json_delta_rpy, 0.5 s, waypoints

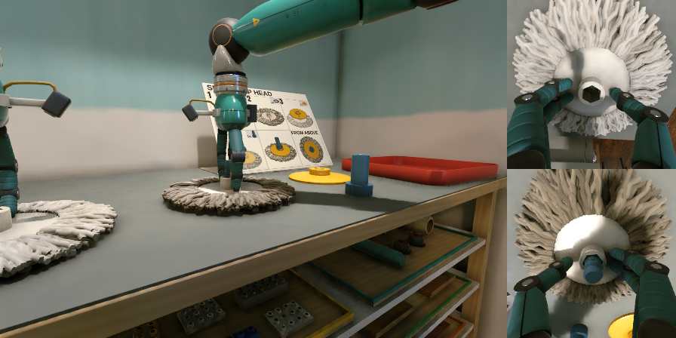R 556 -265 33, 0 0 -100, 95 -32 0, 54, tips 0 -36 145, 12 35 147, -12 35 146. L 524 46 31, 1 0 -100, -100 0 -1, 54, tips 0 36 145, 12 -35 147, -12 -35 147. Base. Camera 166 -51 113, 82 -55 -14, -56 -83 0

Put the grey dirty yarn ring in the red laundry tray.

{"right": {"position": {"x": 0.2, "y": 0.2, "z": 0.3}, "rotation": {"roll": -0.1, "pitch": 0.1, "yaw": 0.2}, "grip": 0.35, "thumb": {"thumb_x": 0.0, "thumb_y": 5.0, "thumb_z": 0.0}, "index": {"index_x": 0.0, "index_y": -5.0, "index_z": 0.0}, "middle": {"middle_x": 0.0, "middle_y": -5.0, "middle_z": 0.0}}, "left": {"position": {"x": 0.2, "y": 0.1, "z": -0.3}, "grip": 0.34, "thumb": {"thumb_x": 0.0, "thumb_y": -5.0, "thumb_z": 0.0}, "index": {"index_x": 0.0, "index_y": 6.6, "index_z": 0.0}, "middle": {"middle_x": 0.0, "middle_y": 6.6, "middle_z": 0.0}}}
